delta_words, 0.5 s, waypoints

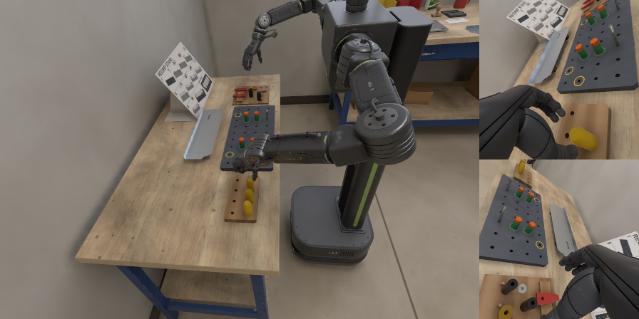R 16 557 1303, 0 100 0, -67 0 -74, 81, tips 13 -10 103, 18 89 104, 3 90 105, -11 90 102, -24 88 86. L -39 634 608, 0 100 0, 62 0 -78, 40, tips 12 -13 104, 20 -65 105, 6 -65 105, -8 -34 56, -18 -33 49. Base. Camera 1593, -8 68 73, 99 11 0

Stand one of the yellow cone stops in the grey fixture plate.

R right 0 tipaway 0t500500500i500500500l500500500 L right 1 down 46 close 1t500500500i500500499m500500500r500500499l500500500 B500500500
